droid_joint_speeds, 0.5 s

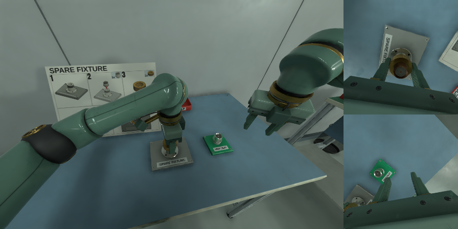R joints 144 77 -108 134 -122 124 -129, 389 -336 142, 14 -11 -98, -61 -79 0, 50. L joints 93 -1 -73 90 131 -137 -129, 450 -67 59, 0 0 -100, 100 2 0, 50. Torso joints 219. Base. Camera 203 -19 402, 75 -17 -64, -22 -98 0

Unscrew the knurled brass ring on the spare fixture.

[0.01, 0.00, 0.00, 0.00, 0.00, 0.01, -0.01, 0.54, 0.30, 0.06, -0.31, 0.00, -0.03, 0.53, 1.54, 0.64, -0.002, 0.000, 0.000, 0.000]
